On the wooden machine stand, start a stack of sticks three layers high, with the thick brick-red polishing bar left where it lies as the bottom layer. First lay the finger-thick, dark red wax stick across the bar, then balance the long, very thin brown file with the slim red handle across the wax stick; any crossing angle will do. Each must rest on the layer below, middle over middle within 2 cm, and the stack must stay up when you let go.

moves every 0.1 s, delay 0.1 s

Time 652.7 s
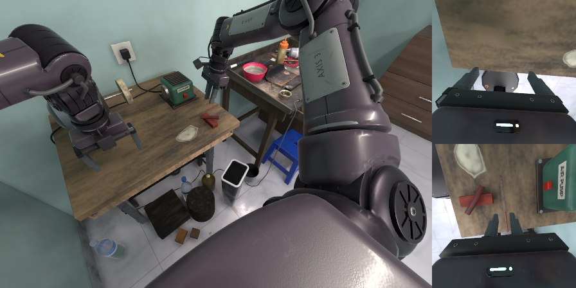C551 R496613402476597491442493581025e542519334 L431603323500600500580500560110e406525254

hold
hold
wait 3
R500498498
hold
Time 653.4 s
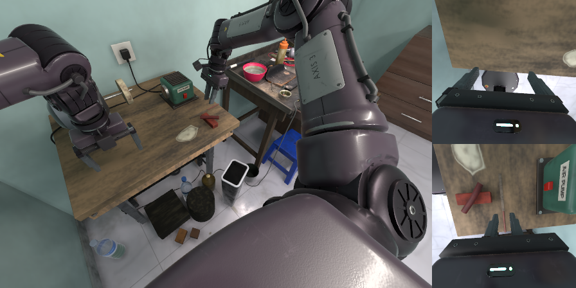C551 R495613403476597491441493580025e541519335 L431603323500600500580500560110e406525254

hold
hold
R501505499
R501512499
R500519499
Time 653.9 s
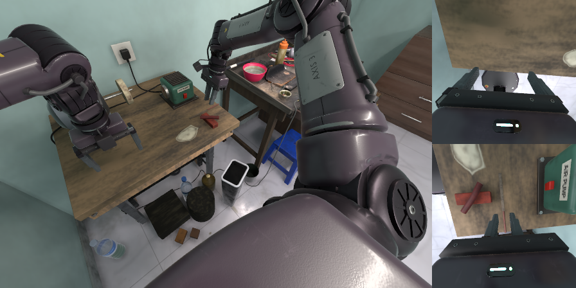C551 R496615403476597491441493580025e541520335 L431603323500600500580500560110e406525254

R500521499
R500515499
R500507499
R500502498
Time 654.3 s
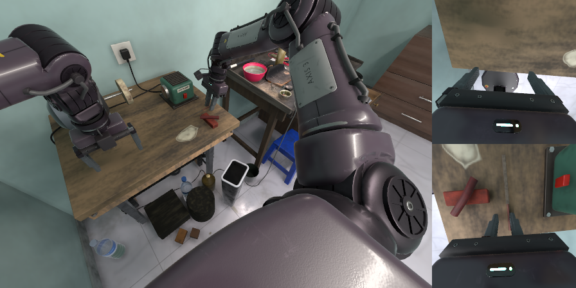C551 R496623403476597491441493580024e540525337 L431603323500600500580500560110e406525254

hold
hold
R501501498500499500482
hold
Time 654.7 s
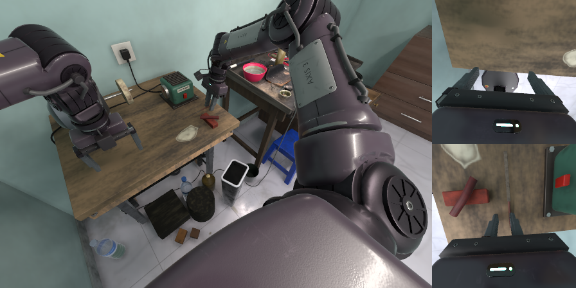C551 R496623404476597491440492580025e541525337 L431603323500600500580500560110e406525254

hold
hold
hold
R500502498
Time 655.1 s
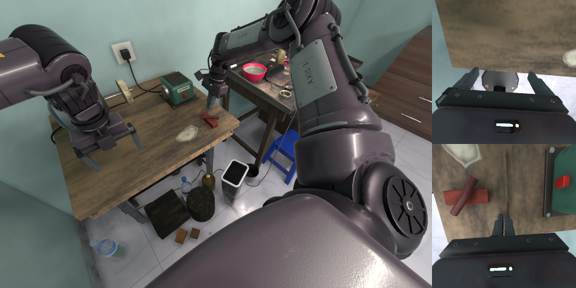C551 R496623404476597491440492580003e541525337 L431603323500600500580500560110e406525254

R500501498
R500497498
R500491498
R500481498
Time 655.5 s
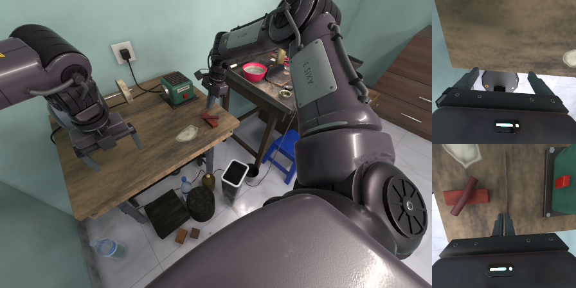C551 R496622403476597491440493580003e541524337 L431603323500600500580500560110e406525254

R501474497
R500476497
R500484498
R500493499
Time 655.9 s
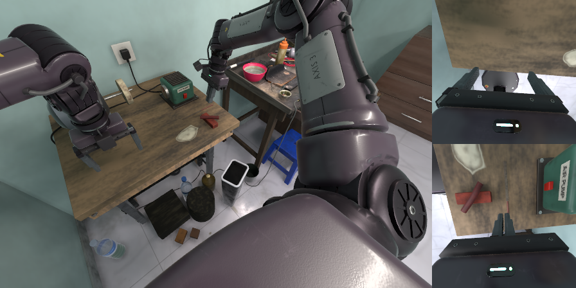C551 R496612403476597491440493580003e541519335 L431603323500600500580500560110e406525254

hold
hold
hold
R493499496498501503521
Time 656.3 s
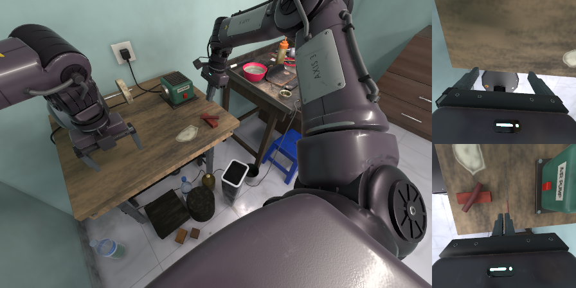C551 R496612403476597491440493580003e541519334 L431603323500600500580500560110e406525254

R486500495495501506500
R484501495494501507500
R485501495495502506500
R491500496497501504500
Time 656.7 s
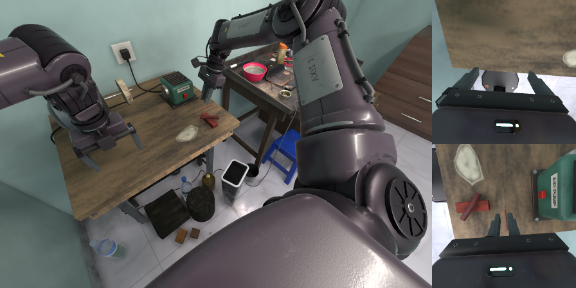C551 R489613402467593484443494582024e542523336 L431603323500600500580500560110e406525254

R497498497
hold
hold
hold
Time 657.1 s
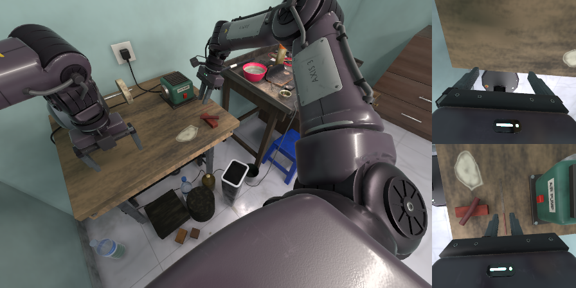C551 R488613402466593483443493582024e542524337 L431603323500600500580500560110e406525254

hold
R500506499
R500514499501499500500
R500519499
R500520499500499500500
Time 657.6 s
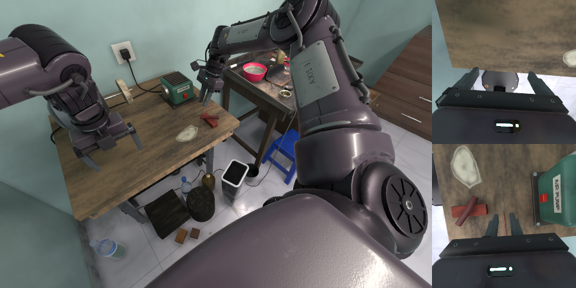C551 R488618402466593484442493581024e541527338 L431603323500600500580500560110e406525254

R500515498500499500500
R500508498
R500502498
hold
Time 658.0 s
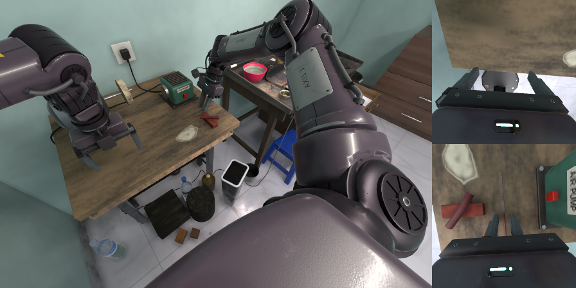C551 R488623402466593483441493581024e541530338 L431603323500600500580500560110e406525254

hold
R500499498500500500482
hold
hold
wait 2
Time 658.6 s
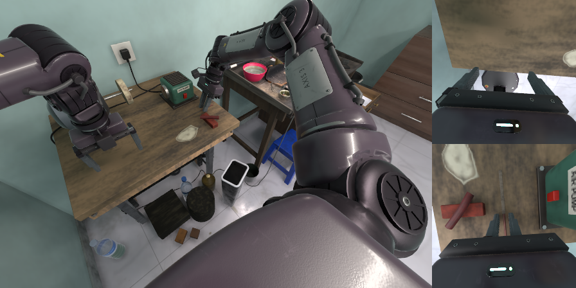C551 R488623402466593483441493581006e540530339 L431603323500600500580500560110e406525254

hold
R500496499
R500491499
R500484498
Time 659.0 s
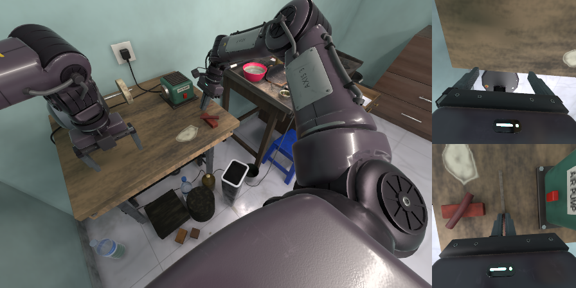C551 R488622402466593483441493581005e540530338 L431603323500600500580500560110e406525254

R501477498
R501475498
R500480498
R500488498
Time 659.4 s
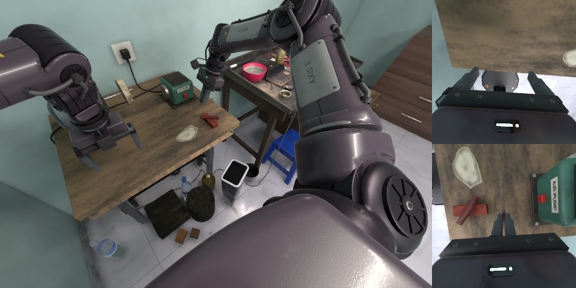C551 R488614402466593483441493581005e541525337 L431603323500600500580500560110e406525254

hold
hold
hold
hold
R500497496500504500500
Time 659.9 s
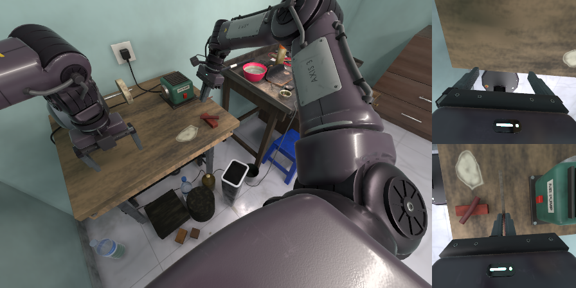C551 R488612402466593483441493580005e541524336 L431603323500600500580500560110e406525254

R501496494500509500500
R502495492500513500500
R502494490500517500500
R503493490500519500500
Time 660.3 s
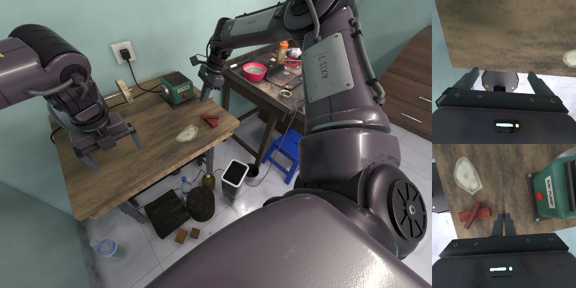C551 R489610399464593490458493590005e549520335 L431603323500600500580500560110e406525254

R503493490500519500500
R503494490500519500500
R503494490500518500500
R504496490500518500500
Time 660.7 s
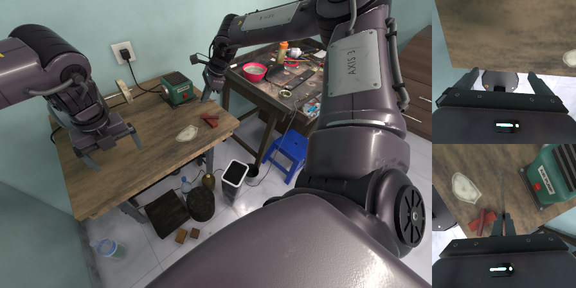C551 R490608396462592499482493598005e557519332 L431603323500600500580500560110e406525254

R504497490500519500500
R503498490500519500500
R503498489500519500500
R504499489500519500500
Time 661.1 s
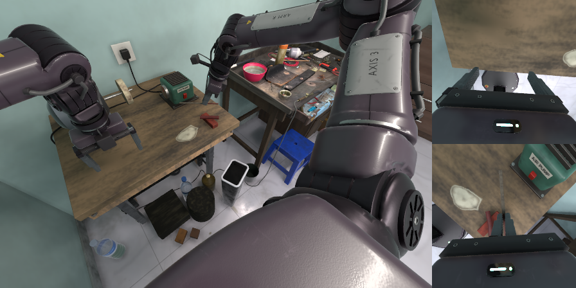C551 R491608392463592510511493599005e565519330 L431603323500600500580500560110e406525254

R504499490500519500500
R504499490500518500500
R504499490500518500500
R505499489500519500500
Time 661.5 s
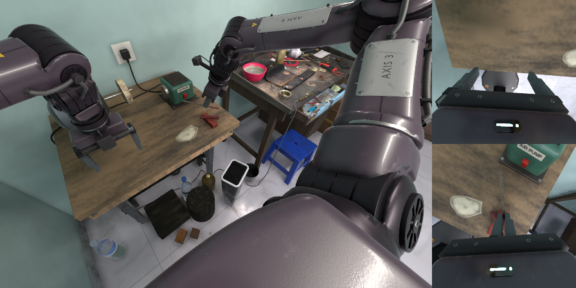C551 R493608388468592520539493592005e571520328 L431603323500600500580500560110e406525254

R505499489500519499500
R504499490500519499500
R504500490500519500500
R505502489500519500500
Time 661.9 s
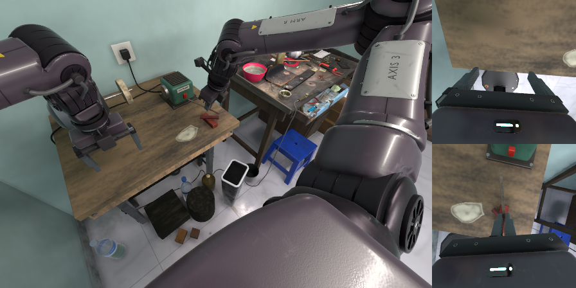C551 R495608384476593530566493574005e573520327 L431603323500600500580500560110e406525254

R505503489500519500500
R505504489500518500500
R505504489500518500500
R504505490500516500500
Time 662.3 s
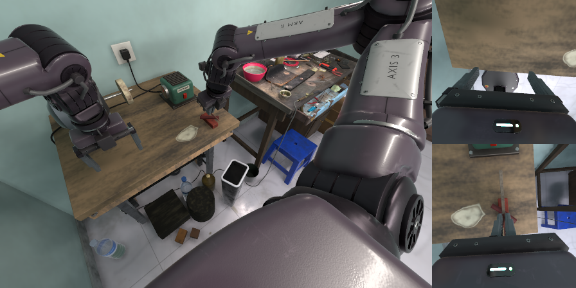C551 R497610380486593535585493553005e572520327 L431603323500600500580500560110e406525254

R503507492500512500500
R502508495500507500500
R501506497
R500503498
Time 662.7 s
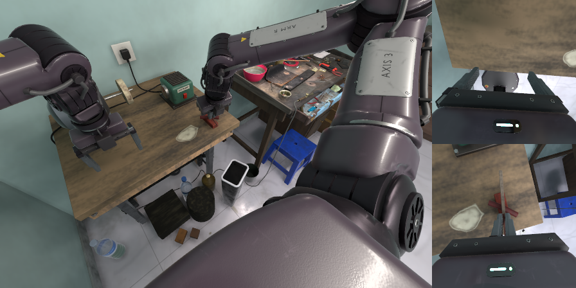C551 R498613378490593536590493542005e570520328 L431603323500600500580500560110e406525254

hold
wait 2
R500500499
hold
R501501499
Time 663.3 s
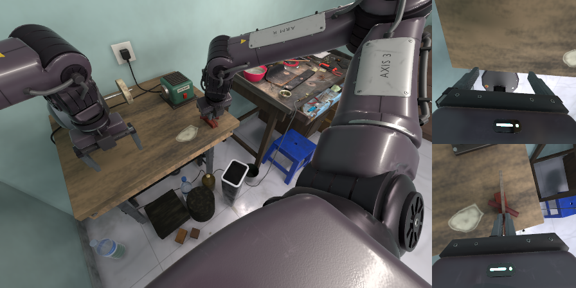C551 R498614378490593536590493542005e569520329 L431603323500600500580500560110e406525254

R500501499
hold
hold
hold
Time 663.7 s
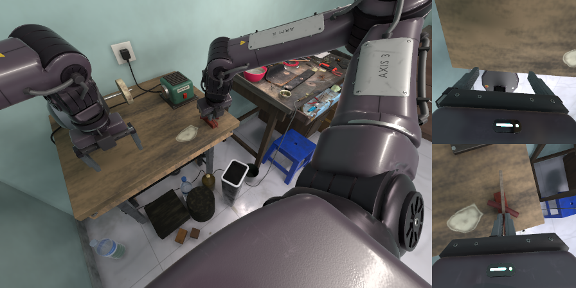C551 R498615378490593536590493542005e569520329 L431603323500600500580500560110e406525254

hold
R500499499
R500500499
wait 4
R500500499
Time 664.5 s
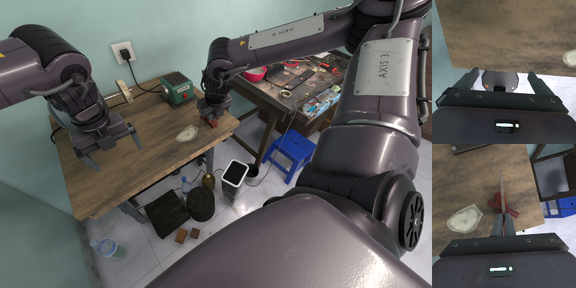C551 R498615378490593536590493542005e569520329 L431603323500600500580500560110e406525254

hold
hold
hold
R501500499501501500514
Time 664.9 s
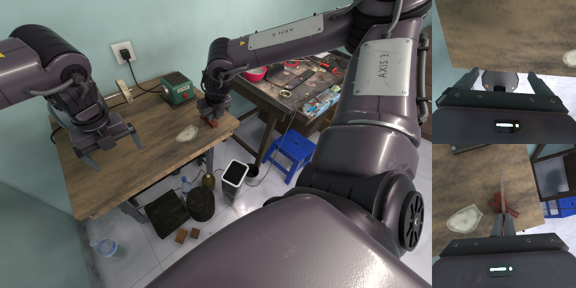C551 R498615378490593536590493542005e569520329 L431603323500600500580500560110e406525254

hold
R500499498500500500500
hold
hold
